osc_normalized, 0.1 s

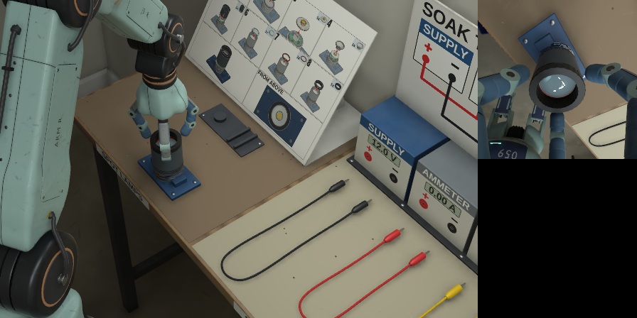R 413 -94 100, 0 0 -100, -29 -96 0, 66, tips 0 -41 146, 35 20 146, -35 20 146. Base. Camera -595 -373 1169, 67 9 -73, 14 -99 0

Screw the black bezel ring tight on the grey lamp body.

[0.001, -0.002, 0.000, -0.001, 0.000, 0.344, 0.07, 0.000, 0.000, 0.000, 0.000, 0.000, 0.000, 0.000, 0.000, 0.000, 0.000, 0.000, 0.000]
